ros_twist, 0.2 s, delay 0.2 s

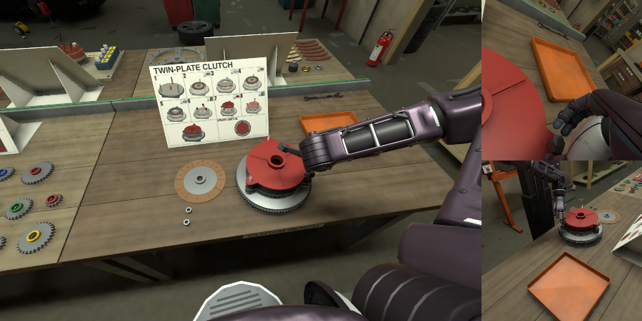R 402 -299 974, 0 0 -100, 59 -81 0, 29, tips 12 19 104, 20 60 105, 5 60 105, -9 34 55, -18 33 50. Base. Head -13 52. Camera 124 -20 1448, 60 -14 -79, -23 -97 0

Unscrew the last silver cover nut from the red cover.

twist: {linear: {x: 0.000, y: 0.000, z: 0.000}, angular: {x: 0.00, y: 0.00, z: 0.00}}
gripper: {position: 0.017}
thumb: {thumb_x: -0.004, thumb_y: 0.020, thumb_z: -0.002}
index: {index_x: -0.002, index_y: -0.032, index_z: -0.001}
middle: {middle_x: 0.000, middle_y: -0.029, middle_z: -0.002}
ring: {ring_x: 0.000, ring_y: 0.000, ring_z: 0.000}
little: {little_x: 0.000, little_y: 0.000, little_z: 0.000}
cmd_vel: {linear: {x: 0.000, y: 0.000}, angular: {z: 0.00}}
head: {pan: 0.00, tilt: 0.00}
